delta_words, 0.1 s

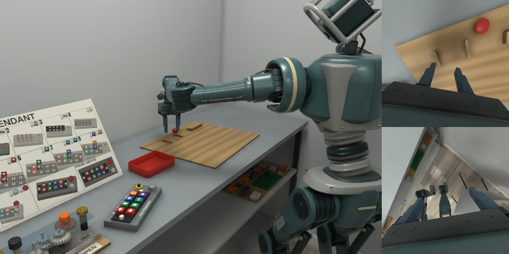R 661 344 1420, 0 100 0, 98 0 18, 110. L -85 478 1364, 0 100 -1, 90 0 43, 46. Base. Camera 549, 0 33 95, 100 0 0

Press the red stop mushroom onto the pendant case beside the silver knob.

R right 0 L right 4 up 1 away 54 tipaway 1 ccw 3 B500500500
